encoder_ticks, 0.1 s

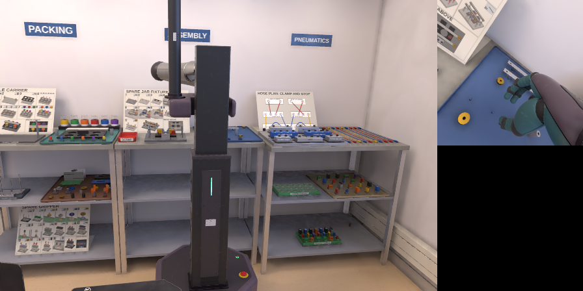R joints -39 92 -74 117 138 73 -90, 512 -94 114, 1 1 -100, 100 1 1, 32, tips 15 23 125, 24 70 125, 7 70 125, -10 40 66, -21 39 60. Torso joints 838. Base. Camera -1489 186 472, 96 -15 -25, -15 -99 3
1602,3091,1210,3379,3618,2881,1024,32,15,23,125,24,70,125,7,70,125,-10,40,66,-21,39,60,838,0,0,2048

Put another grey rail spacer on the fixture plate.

1745,3137,1205,3274,3629,2906,992,32,15,23,125,24,70,125,6,71,125,-10,40,66,-21,39,59,839,0,0,2048
